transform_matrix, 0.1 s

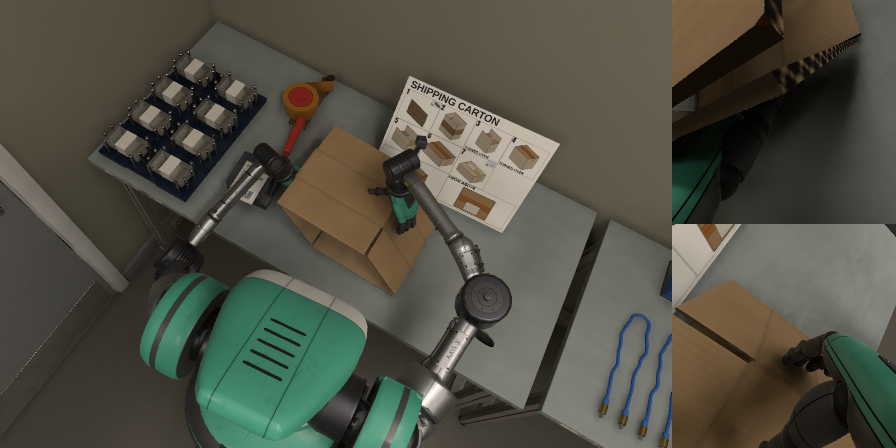R 554 -28 975, 4 46 -89, -9 -88 -46, 96, tips 15 -12 123, 21 99 126, 4 106 125, -13 107 122, -27 102 103. L 533 225 826, 6 20 -98, -32 93 17, 30, tips 56 -104 75, 27 -144 96, 4 -152 102, -18 -145 98, -39 -123 85. Base. Camera -67 -82 2122, 41 12 -91, 44 -90 8
right matrix: 0.995 -0.086 0.045 0.554 -0.097 -0.884 0.458 -0.028 0.000 -0.460 -0.888 0.975; gripper: 0.096; thumb: 0.015 -0.012 0.123; index: 0.021 0.099 0.126; middle: 0.004 0.106 0.125; ring: -0.013 0.107 0.122; little: -0.027 0.102 0.103
left matrix: -0.947 -0.315 0.059 0.533 -0.298 0.933 0.200 0.225 -0.118 0.172 -0.978 0.826; gripper: 0.030; thumb: 0.056 -0.104 0.075; index: 0.027 -0.144 0.096; middle: 0.004 -0.152 0.102; ring: -0.018 -0.145 0.098; little: -0.039 -0.123 0.085
base: 0.000 0.000 0.000

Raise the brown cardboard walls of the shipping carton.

right matrix: 0.995 -0.086 0.045 0.553 -0.097 -0.883 0.460 -0.037 0.000 -0.462 -0.887 0.981; thumb: 0.015 -0.011 0.122; index: 0.021 0.097 0.127
left matrix: -0.948 -0.314 0.057 0.532 -0.297 0.933 0.205 0.225 -0.118 0.177 -0.977 0.826; gripper: 0.029; middle: 0.004 -0.150 0.104; ring: -0.017 -0.144 0.097; little: -0.040 -0.123 0.085
